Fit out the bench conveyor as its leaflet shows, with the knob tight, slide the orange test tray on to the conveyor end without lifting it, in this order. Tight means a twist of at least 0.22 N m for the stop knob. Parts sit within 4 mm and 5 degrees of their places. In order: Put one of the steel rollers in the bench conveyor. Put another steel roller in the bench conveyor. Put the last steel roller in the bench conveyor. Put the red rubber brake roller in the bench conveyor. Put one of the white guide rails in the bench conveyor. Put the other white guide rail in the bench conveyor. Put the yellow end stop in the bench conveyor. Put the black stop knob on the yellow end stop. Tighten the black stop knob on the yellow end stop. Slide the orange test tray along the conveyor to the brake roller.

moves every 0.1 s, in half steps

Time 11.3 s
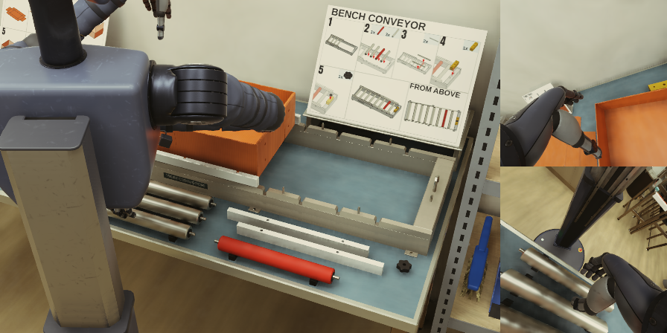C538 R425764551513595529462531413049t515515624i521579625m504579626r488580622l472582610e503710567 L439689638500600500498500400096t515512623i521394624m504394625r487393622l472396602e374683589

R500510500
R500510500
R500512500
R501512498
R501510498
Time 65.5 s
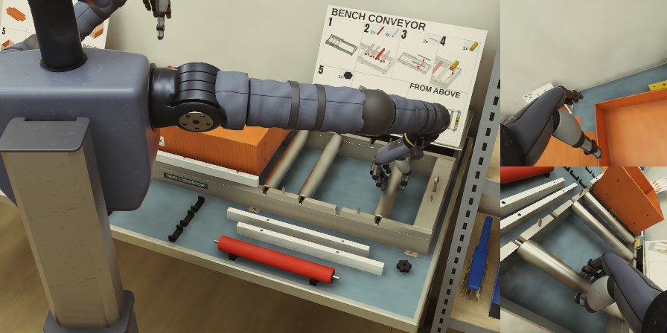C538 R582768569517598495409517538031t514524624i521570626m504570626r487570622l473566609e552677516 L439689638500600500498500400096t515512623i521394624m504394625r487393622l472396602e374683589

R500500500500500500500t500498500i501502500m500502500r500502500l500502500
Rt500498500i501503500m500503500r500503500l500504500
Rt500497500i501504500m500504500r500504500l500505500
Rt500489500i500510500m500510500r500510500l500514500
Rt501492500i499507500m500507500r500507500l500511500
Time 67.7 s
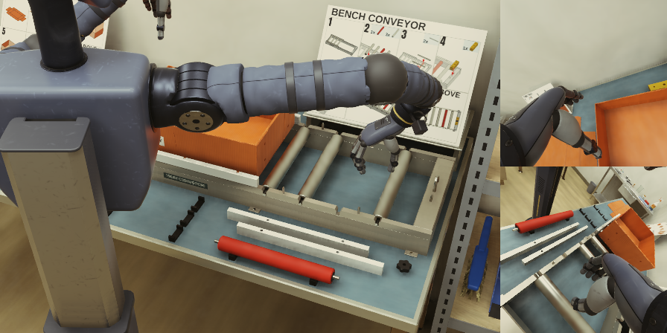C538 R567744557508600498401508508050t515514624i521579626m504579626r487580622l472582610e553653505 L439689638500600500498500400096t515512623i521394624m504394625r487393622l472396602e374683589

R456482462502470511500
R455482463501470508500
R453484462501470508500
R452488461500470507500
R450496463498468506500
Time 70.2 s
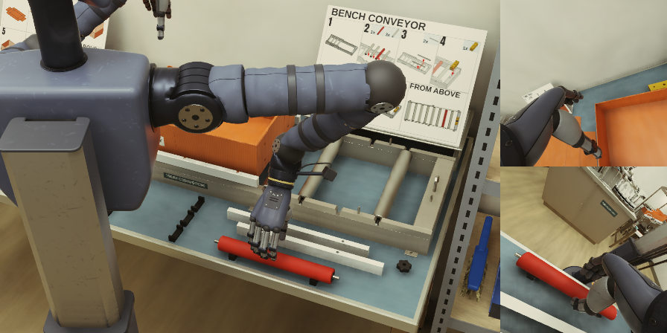C538 R508766515500600500460500408050t515514624i521579626m504579626r487580622l472582610e554658507 L439689638500600500498500400096t515512623i521394624m504394625r487393622l472396602e374683589

R498502499
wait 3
R500502500
R500506500
R500510500
R500512500
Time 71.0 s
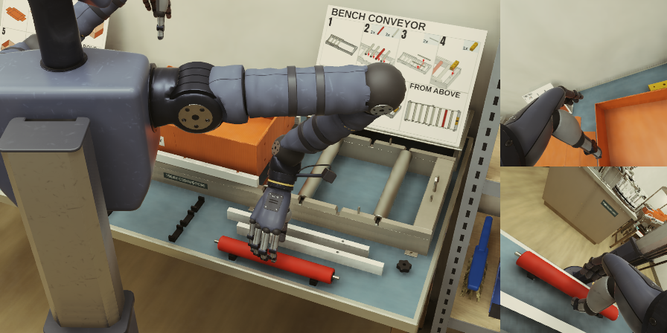C538 R508767515500600500460500408050t515514624i521579626m504579626r487580622l472582610e554659508 L439689638500600500498500400096t515512623i521394624m504394625r487393622l472396602e374683589

R498512499
R498510499
R500510500
R500512500
R500512500
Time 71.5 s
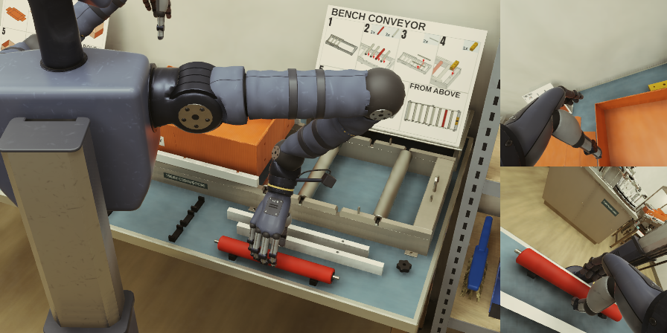C538 R508770515500600500460500408050t515514624i521579626m504579626r487580622l472582610e554662508 L439689638500600500498500400096t515512623i521394624m504394625r487393622l472396602e374683589

R499510502
R500510500
R500510500
R500510500
R500512500
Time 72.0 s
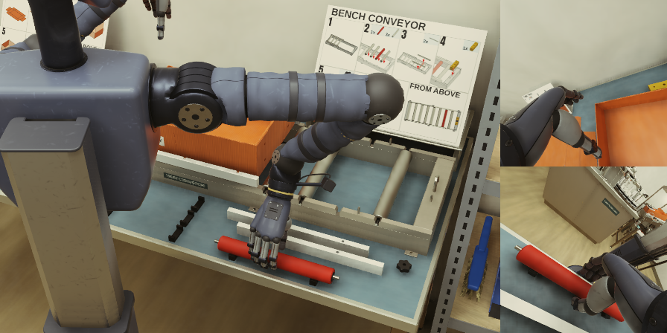C538 R508773515500600500460500408050t515514624i521579626m504579626r487580622l472582610e554665508 L439689638500600500498500400096t515512623i521394624m504394625r487393622l472396602e374683589

R500512500
R500510500
R500510500
hold
hold
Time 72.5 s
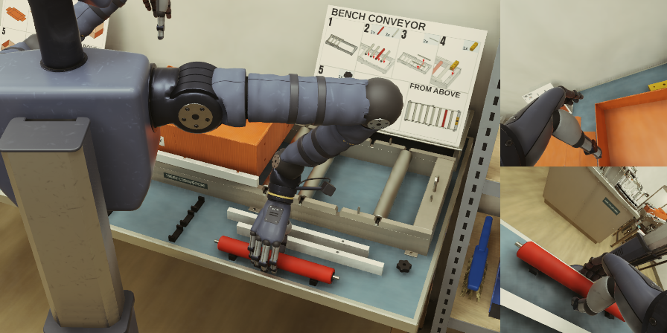C538 R508776515500600500460500408050t515514624i521579626m504579626r487580622l472582610e554668509 L439689638500600500498500400096t515512623i521394624m504394625r487393622l472396602e374683589

R500500500t500501500i500499500m500498500r500499500l500501500
Rt500505500i500495500m500494500r500495500l500497500
hold
Rt500505500i500494500m500494500r500495500
Rt500504500i500494500m500494500r500495500l500497500
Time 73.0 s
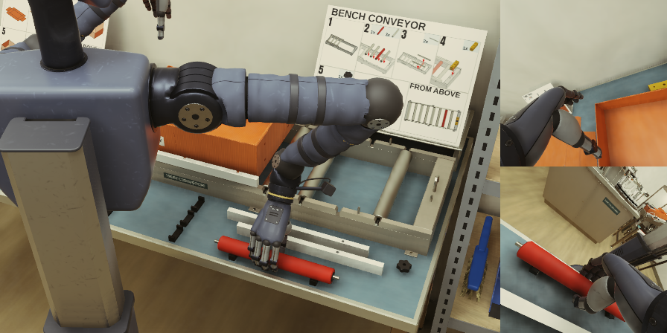C538 R508776515500600500460500408038t515519624i521573626m504572626r487574622l473579610e554668509 L439689638500600500498500400096t515512623i521394624m504394625r487393622l472396602e374683589

Rt500504500i500494500m500494500r500495500
Rt500504500i500494500m500499500r500495500l500497500
Rt500501500i500499500m500500499r500495500l500497500
Rt501517496i499490498m500494498r500493500l500489500
Rt503534488i499482494m500488496r500495499
Rt505544480i499476491m500485495r501492498
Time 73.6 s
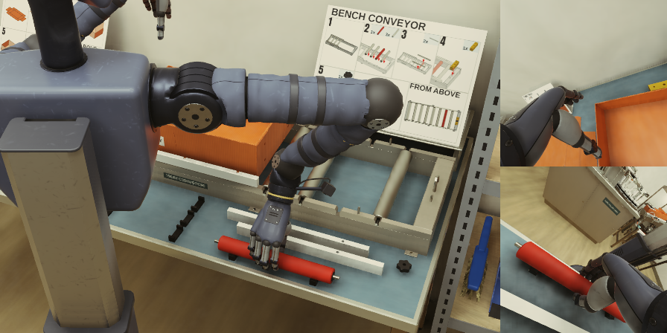C538 R508776515500600500460500408030t515523624i521568626m504569625r487569623l472568610e554668509 L439689638500600500498500400096t515512623i521394624m504394625r487393622l472396602e374683589

Rr501491497
Rt505543481i499475491m501485495l500497499
R500500500500502500500r501492497
Rt505543480l500498500
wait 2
Rr500493498l500497499
hold
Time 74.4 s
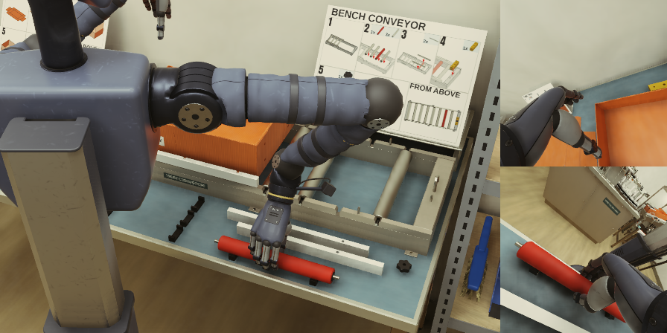C538 R508776515500600500461500408029t515524624i520568625m504569626r487569622l472564609e554668509 L439689638500600500498500400096t515512623i521394624m504394625r487393622l472396602e374683589

R499496502
R499490502
R500480503499502502500
R500468503
R502458501497502500500
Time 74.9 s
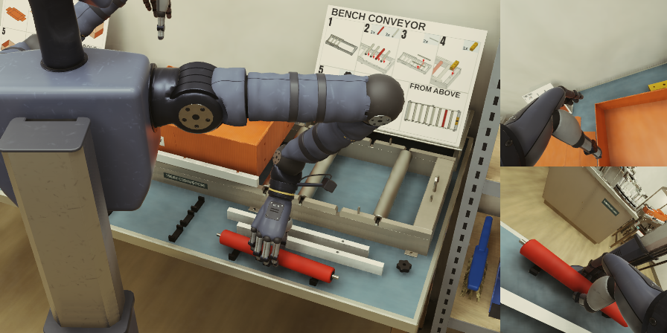C538 R509772515499600500460500408029t517524624i519569626m504568626r487567621l472562609e554664508 L439689638500600500498500400096t515512623i521394624m504394625r487393622l472396602e374683589

R502448501
R505436506496502502500
R512430511496506502500t501543480i501474490
R522436521496514502500
R534450535498524503500
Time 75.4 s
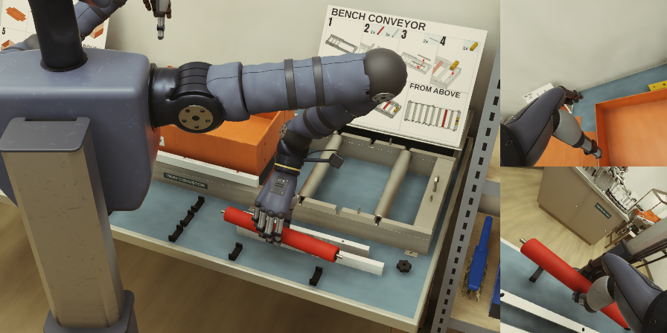C538 R512756518498600497455496411029t517524624i521568626m504568626r487567621l472562609e553650506 L439689638500600500498500400096t515512623i521394624m504394625r487393622l472396602e374683589

R545464544498532503500
R551472546497534500500
R552474544497532500500
R550476543499532502500
R547476543499534502500t500543480
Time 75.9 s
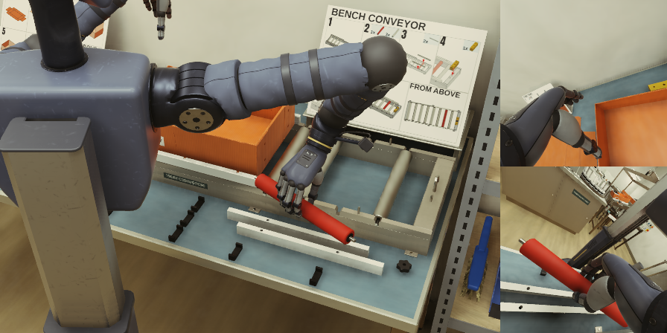C538 R525748530495600495430493429029t517524624i521568626m504568626r487567621l472562609e552643503 L439689638500600500498500400096t515512623i521394624m504394625r487393622l472396602e374683589

R547474543499534502500
R546478545499532502500
R542482544498532499500
R536488542500534497500
R532494541500534497500
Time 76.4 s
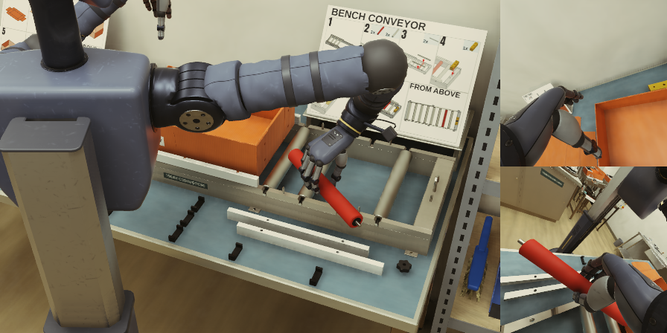C538 R537744542493600496411492455029t517524624i521568626m504568626r487567621l472562609e552645503 L439689638500600500498500400096t515512623i521394624m504394625r487393622l472396602e374683589

R529498542500532497500
R529498542501532496500
R529498542501532496500
R527496540501534496500
R527496540501534496500t500543480i499475491
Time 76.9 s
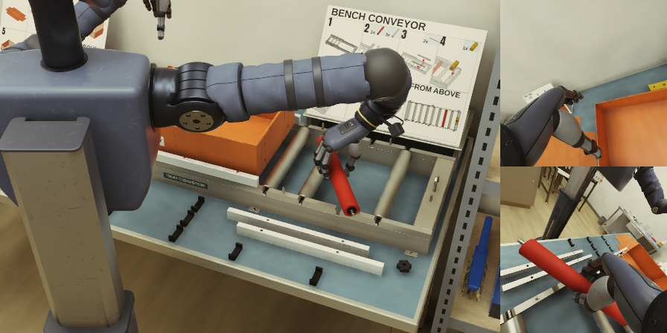C538 R545744554494600497401494485029t516524624i521568626m504568626r487568621l472562609e553650504 L439689638500600500498500400096t515512623i521394624m504394625r487393622l472396602e374683589

R527494540501532496500
R527494540501532496500
R527496540501532496500
R527496540502534497500
R529496542502534497500
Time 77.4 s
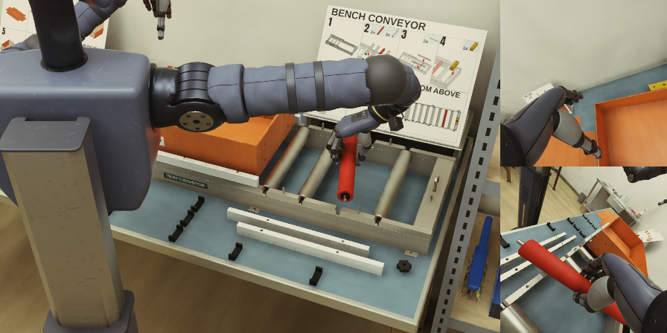C538 R553744565497600499401497516029t516524624i521568626m504568626r487568622l472562609e553654506 L439689638500600500498500400096t515512623i521394624m504394625r487393622l472396602e374683589

R527504543501532496500
R528514546501528496500
R524526541501520496500
R517538530501510498500
R508540519501504498500
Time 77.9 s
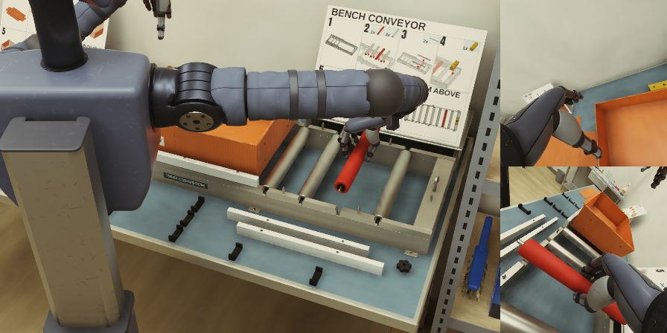C538 R560750576499600500407499538029t516524624i521568626m504568626r487568622l472562609e554664510 L439689638500600500498500400096t515512623i521394624m504394625r487393622l472396602e374683589

R501536508
R497526500
R497516498
R498508499500500500500
hold
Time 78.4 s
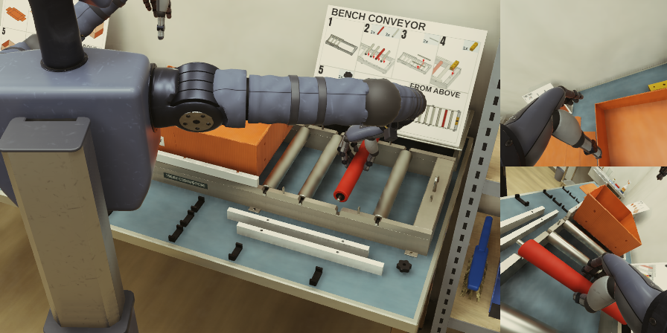C538 R560757578500600500408500538029t516524624i521568626m504568626r487568622l472562609e554670512 L439689638500600500498500400096t515512623i521394624m504394625r487393622l472396602e374683589

hold
hold
Rt500543480r501494498l501499500
hold
hold
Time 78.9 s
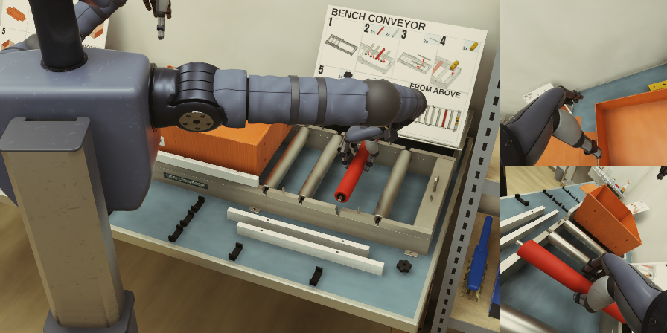C538 R560757578500600500408500538029t515524624i522568626m504568626r487568622l473562609e554670512 L439689638500600500498500400096t515512623i521394624m504394625r487393622l472396602e374683589

hold
R498498499
R497500500503498500500
R496502499504498498500
R497504500
R498504499503500500500
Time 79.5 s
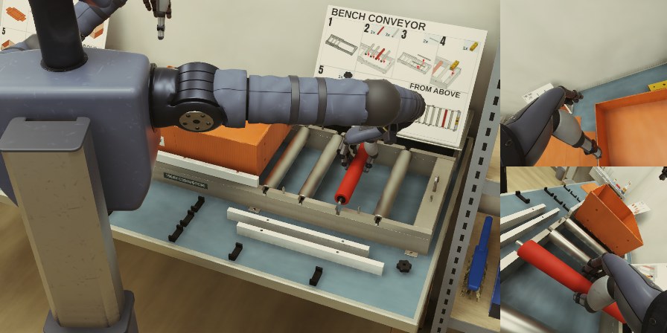C538 R560759578500600501407500537029t515524624i522568626m504568626r488568622l473562609e554670512 L439689638500600500498500400096t515512623i521394624m504394625r487393622l472396602e374683589

R497506500503498500500
R498506499
R498506499
R498506499
R497506500
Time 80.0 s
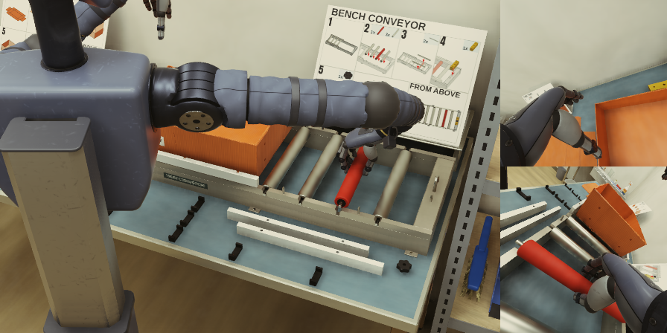C538 R560762578500600502407500537029t515524624i522568626m504568626r487569622l473562609e553671513 L439689638500600500498500400096t515512623i521394624m504394625r487393622l472396602e374683589

R498504499
R498504499
R498506499
R498506499
R498506499
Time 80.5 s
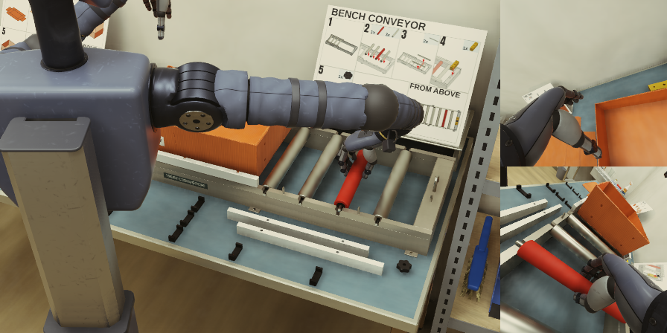C538 R560764578501600502407500537029t515524624i522568626m504568626r488568621l473562609e553673513 L439689638500600500498500400096t515512623i521394624m504394625r487393622l472396602e374683589

R498506499
R498506499
R500506500
R498508499
R497506500
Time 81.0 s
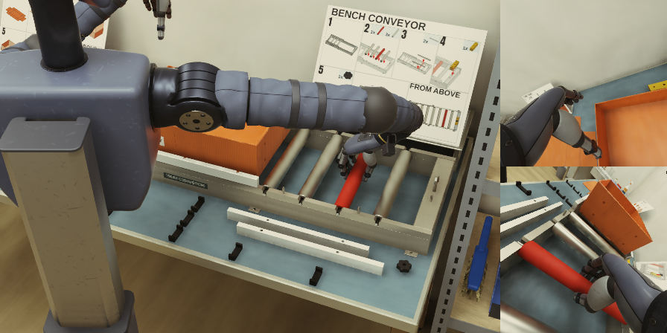C538 R560767578501600503407500537029t515524624i522568626m504568626r488568621l473562609e553675514 L439689638500600500498500400096t515512623i521394624m504394625r487393622l472396602e374683589

R497506500
R497506500
hold
R498496499500500500500
hold
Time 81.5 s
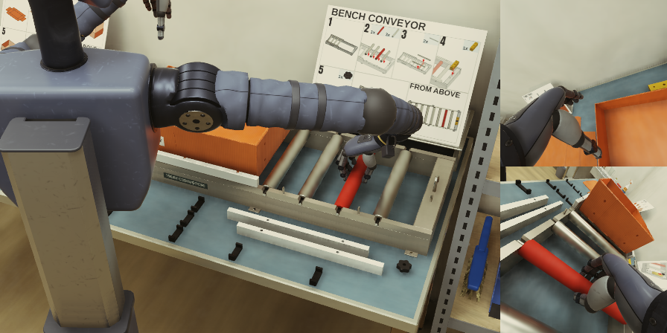C538 R560768578501600502407500537029t515524624i522568626m504568626r488568621l473562609e553676514 L439689638500600500498500400096t515512623i521394624m504394625r487393622l472396602e374683589

Rt502543481l499499500
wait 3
R497500500t501536486i499479493m500489496r501496499l500501500
Rt500514497i500492498m500496499r500498500l500501500
Rt500499500i500501500m500501500r500501500
Rt500498500i500502500m500502500r500502500l500502500
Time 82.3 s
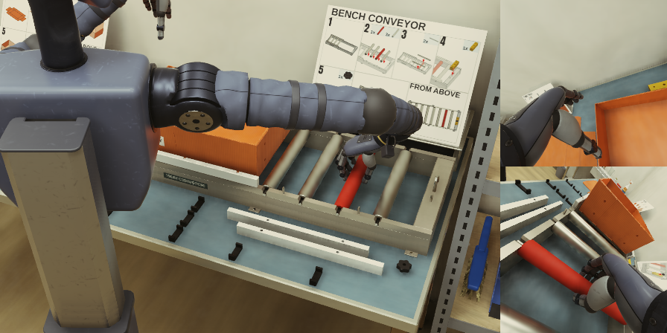C538 R560768578501600503407500537033t515521625i522569626m504569626r488569621l472563609e553676514 L439689638500600500498500400096t515512623i521394624m504394625r487393622l472396602e374683589

Rt500498500i500503500m500503500r500504500l500503500
Rt500498499i500504500m500504500r500505500l500504500
Rt500492500i500509500m500509500r500510500l500513501
Rt500493500i500506500m500507500r500506500l500513500
Rt500497500m500504499l500511500
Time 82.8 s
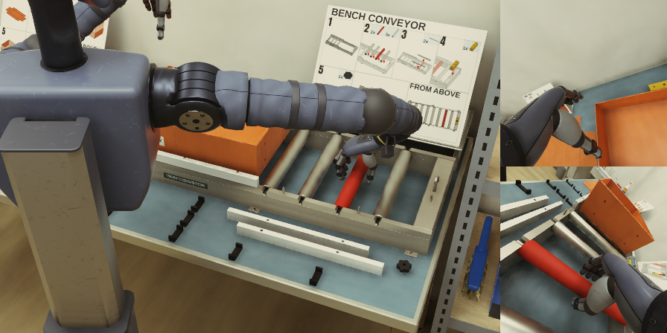C538 R560768578501600502407500537049t515514624i522578626m504578626r488578622l472577609e553676514 L439689638500600500498500400096t515512623i521394624m504394625r487393622l472396602e374683589

Rt500501500i499500500
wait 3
Rt500501500
hold
Re501492506
hold
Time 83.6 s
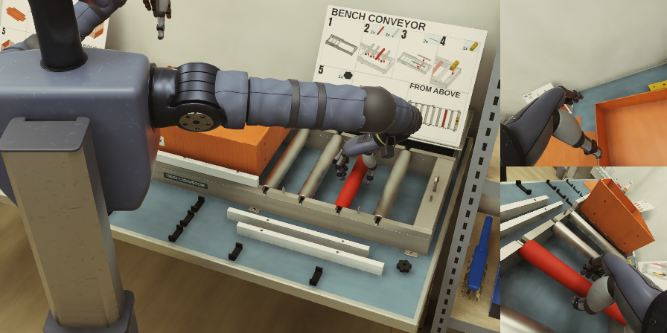C538 R560768578501600502407500537047t515516624i521577626m504578625r488578622l472580609e553675515 L439689638500600500498500400096t515512623i521394624m504394625r487393622l472396602e374683589

Re501488508
hold
Re501490506
hold
Re500490507
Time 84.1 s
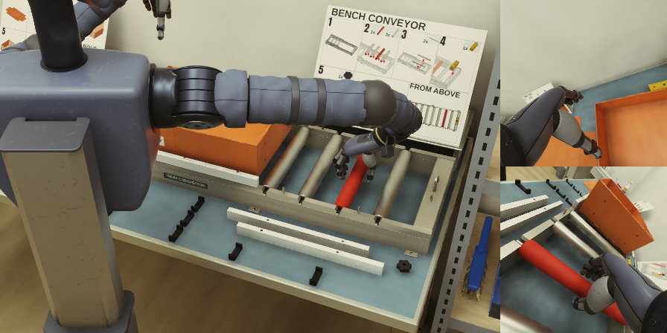C538 R560768578501600503407500537047t515516624i521577626m504578625r488578622l472580609e553673516 L439689638500600500498500400096t515512623i521394624m504394625r487393622l472396602e374683589

hold
Re501490508
hold
Re501492506
hold
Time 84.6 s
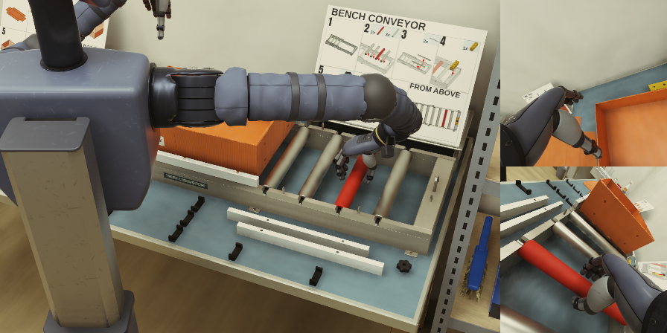C538 R560768578501600503407500537047t515516624i521577626m504578625r488578622l472580609e553671518 L439689638500600500498500400096t515512623i521394624m504394625r487393622l472396602e374683589

Re500490510
hold
Re500490510
hold
R500494500e500488507
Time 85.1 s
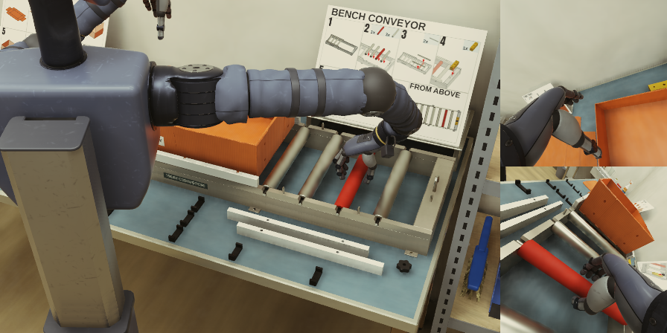C538 R560768578501600502407500537047t515516624i521577626m504578625r488578622l472580609e553669521 L439689638500600500498500400096t515512623i521394624m504394625r487393622l472396602e374683589

R501488498
R500476500
R500462497498500499500
R500444497497504500500e507492455
R499430492497508500500
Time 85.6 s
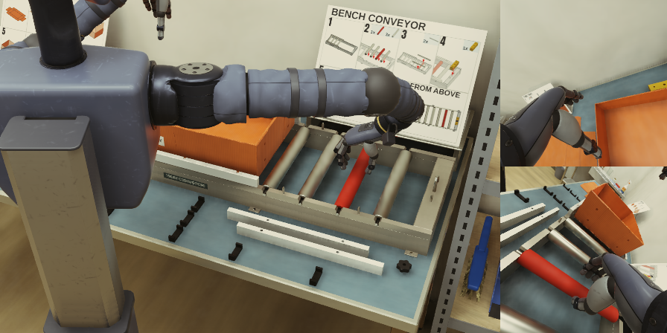C538 R560757577501600501408500539047t515516624i521577626m504578625r488578622l472580609e554666515 L439690638500600500498500400096t515512623i521394624m504394625r487393622l472396602e374683589

R496432482499514502500e502504421
R490452470500524503500e498512413
R487474460501530506500e490516410
R486484459504532505500
R484490458502534504500e480508417
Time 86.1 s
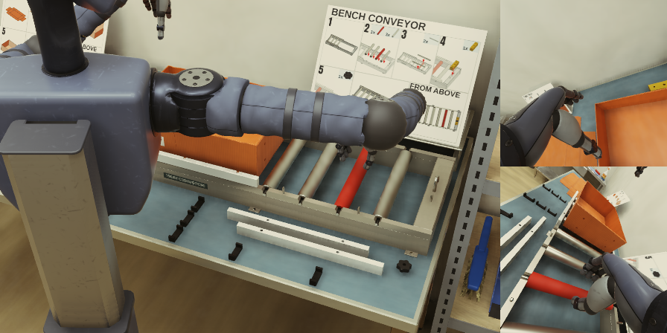C538 R557748568499600503420497560047t515516624i521577626m504578625r488578622l472580609e552667492 L439689638500600500498500400096t515512623i521394624m504394625r487393622l472396602e374684590

R484490458502534504500
R483490460505532504500
R487490455503532502500
R486488459503532502500
R484490458502532504500
